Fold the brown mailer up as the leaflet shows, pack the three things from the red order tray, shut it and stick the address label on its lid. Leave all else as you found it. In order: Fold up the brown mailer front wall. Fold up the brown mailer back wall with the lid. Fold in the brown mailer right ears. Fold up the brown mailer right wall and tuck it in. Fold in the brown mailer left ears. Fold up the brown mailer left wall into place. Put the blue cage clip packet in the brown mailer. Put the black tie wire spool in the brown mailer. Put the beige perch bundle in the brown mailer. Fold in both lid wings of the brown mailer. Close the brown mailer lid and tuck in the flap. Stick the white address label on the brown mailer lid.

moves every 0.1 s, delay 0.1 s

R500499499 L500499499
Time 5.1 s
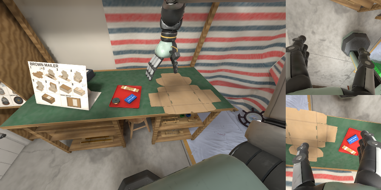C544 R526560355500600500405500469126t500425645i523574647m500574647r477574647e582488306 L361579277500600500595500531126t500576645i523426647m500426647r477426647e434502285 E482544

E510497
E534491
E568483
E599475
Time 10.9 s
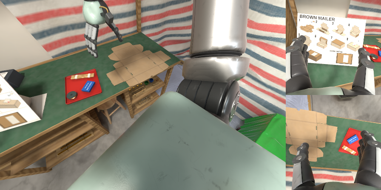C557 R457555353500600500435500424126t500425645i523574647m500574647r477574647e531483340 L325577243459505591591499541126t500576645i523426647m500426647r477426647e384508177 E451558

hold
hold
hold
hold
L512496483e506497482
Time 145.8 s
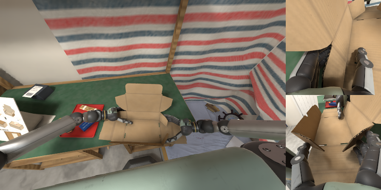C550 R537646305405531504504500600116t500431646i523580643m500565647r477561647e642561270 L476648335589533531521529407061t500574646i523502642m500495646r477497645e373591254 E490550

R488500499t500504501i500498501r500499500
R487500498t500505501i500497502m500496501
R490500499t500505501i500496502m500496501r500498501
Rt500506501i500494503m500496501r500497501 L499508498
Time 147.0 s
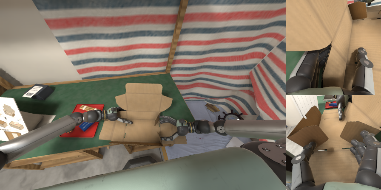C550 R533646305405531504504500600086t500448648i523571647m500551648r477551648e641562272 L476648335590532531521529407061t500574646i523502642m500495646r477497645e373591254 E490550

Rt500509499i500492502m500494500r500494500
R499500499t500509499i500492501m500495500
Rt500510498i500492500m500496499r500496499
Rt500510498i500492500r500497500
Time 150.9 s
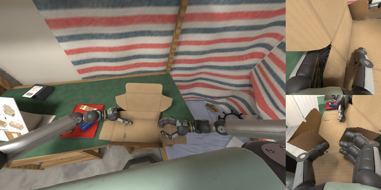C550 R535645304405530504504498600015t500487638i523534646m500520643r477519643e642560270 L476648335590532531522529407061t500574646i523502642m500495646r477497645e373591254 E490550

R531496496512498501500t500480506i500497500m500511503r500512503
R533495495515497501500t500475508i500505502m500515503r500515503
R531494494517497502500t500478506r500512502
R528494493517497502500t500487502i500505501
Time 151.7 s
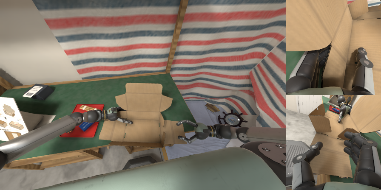C550 R560641300403522509498453588054t500463645i523535647m500535647r477535647e645550259 L476648335590532531522529407061t500574646i523502642m500495646r477497645e373591254 E490550

R519499494518498502500
R519499494517497502500
R519501494517497502500
R517503494517497502500
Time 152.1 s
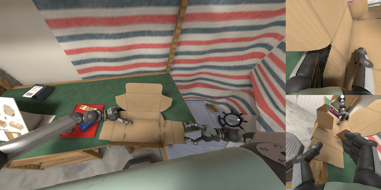C550 R568641298402516511497431572055t500463645i523536647m500535647r477536647e645551259 L476648335590532531522529407061t500574646i523502642m500495646r477497645e373591254 E490550

R516505494517497502500
R515508494517497502500
R513509494517498502500
R511510494517498502500
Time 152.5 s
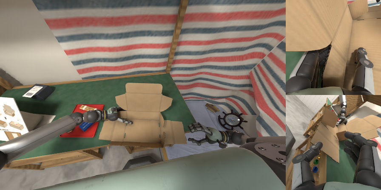C550 R575644296401511510496415552055t500463645i523536647m500535647r477536647e644556262 L476648335590532531521529407061t500574646i523502642m500495646r477497645e373591254 E490550

R508512493517497502500
R506514494517497502500
R504517494517497502500
R502521494517498502500
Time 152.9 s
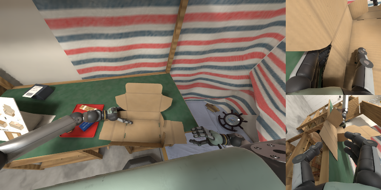C550 R579650293400505507497404528055t500463645i523536647m500535647r477536647e641569268 L476648335590532531522529407061t500574646i523502642m500495646r477497645e373591254 E490550

R500524495516498503500e485550496
R498528496515498503500
R496533495513498502500e481551477
R492534496510499501500
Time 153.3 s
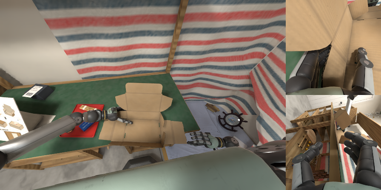C550 R578662291400500504500400506055t500463645i523536647m500535647r477536647e634590263 L476648335590532531521529407061t500574646i523502642m500495646r477497645e373591254 E490550

R487531497506500500500e484529485
R479527499504500500500e487517500
R472518503e493505515
R468509505
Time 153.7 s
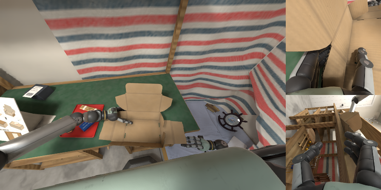C550 R569674291400499504501400500055t500463645i523536647m500535647r477536647e628600262 L476648335590532531521529407061t500574646i523502642m500495646r477497645e373591254 E490550

R474501503
R481497500
R491497499
hold
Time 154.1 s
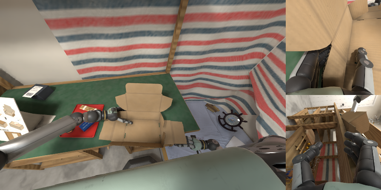C550 R561674291400499504501400500055t500463645i523536647m500535647r477536647e628597269 L476648335590532531521529407061t500574646i523502642m500495646r477497645e373591254 E490550

hold
hold
R499494500
R498488500
R498484500
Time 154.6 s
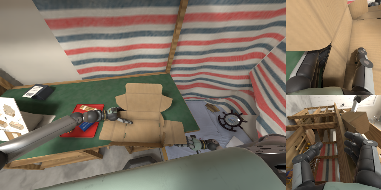C550 R561672291400500504500400500055t500463645i523536647m500535647r477536647e629594271 L476648335590532531521529407061t500574646i523502642m500495646r477497645e373591254 E490550

R500483499
R501483499
R501482500
R501481500
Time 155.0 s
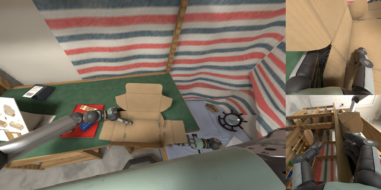C550 R561665291400500504500400500055t500463645i523536647m500535647r477535647e633586273 L476648335590532531521529407061t500574646i523502642m500495646r477497645e373591254 E490550

R501480500
R501480500
R502480500
R502480500
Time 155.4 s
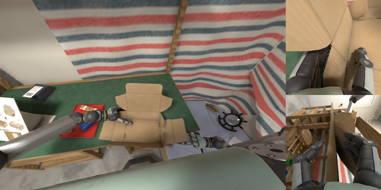C550 R561657292400500504500400500054t500463645i523536647m500535647r477535647e637576273 L476648335590532531521529407061t500574646i523502642m500495646r477497645e373591254 E490550

R501480500m500501500
R498480500
R494480500
R490481500
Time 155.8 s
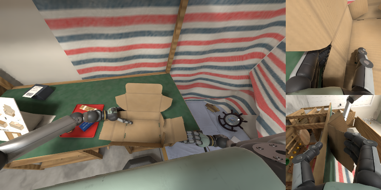C550 R561649292400500504500400500054t500463645i523535647m500535647r477535647e641567271 L476648335590532531521529407061t500574646i523502642m500495646r477497645e373591254 E490550

R489483501
R492490500
hold
hold
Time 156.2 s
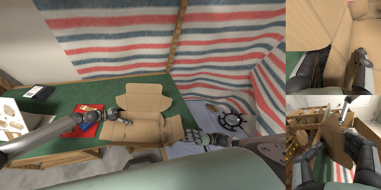C550 R558643292400500504500400500054t500463645i523535647m500535647r477535647e642563269 L476648335590532531522529407061t500574646i523502642m500495646r477497645e373591254 E490550

Ri500501499
R498498500
R494493502i500501500
R489488503
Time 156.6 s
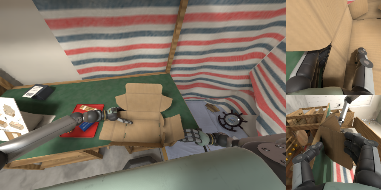C550 R557642292400499504501400500054t500463645i523536646m500535647r477535647e642562269 L476648335590532531521529407061t500574646i523502642m500495646r477497645e373591254 E490550

R486486503
R485486503
R485488503
R484489504
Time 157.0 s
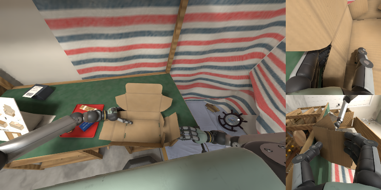C550 R551637294400499504501400500055t500463645i523535647m500535647r477535647e643559267 L476648335590532531521529407061t500574646i523502642m500495646r477497645e373591254 E490550

R482490505
R482491505
R482492505
R483493505
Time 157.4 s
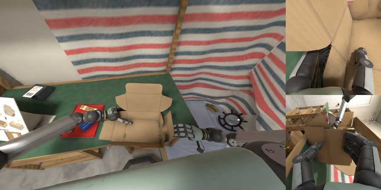C550 R543633296400499504501400500055t500463645i523535647m500536647r477535647e643559267 L476648335590532531521529407061t500574646i523502642m500495646r477497645e373591254 E490550

R483495505
R484496504
R490498502
hold
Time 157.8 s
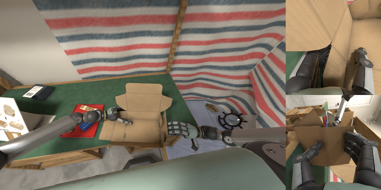C550 R537632298400499504501400500055t500463645i523536647m500536647r477535647e642561269 L476648335590532531521529407061t500574646i523502642m500495646r477497645e373591254 E490550

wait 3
R499500500e499499503 L499509498e502499500
Re497498506 Le503496501
R500501500i500499500e496497508 Le505495500
Re495497509 Le506495500
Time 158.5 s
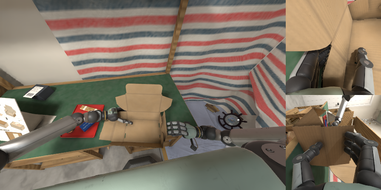C550 R537634298400499504501400500055t500463645i523536647m500536647r477535647e641562271 L476651335590532530521529407061t500574646i523502642m500495646r477497645e374591255 E490550

Re495496510 Le506494500
R499500499e494496510 Le507493501
Re493496509 Le508492501
Re493496509 Le509491501
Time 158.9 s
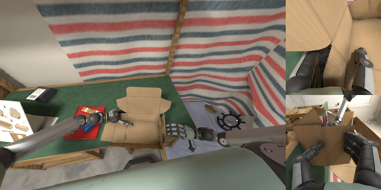C550 R537641298400499504501400500055t500463645i523535647m500536647r477535647e639568275 L476658335590532530521529407061t500574646i523502642m500495646r477497645e376594256 E490550

Re492496509 Le509491501
Re492496508 Le510492501
Re492497507 Le510492501
Re492497505 Le510492501
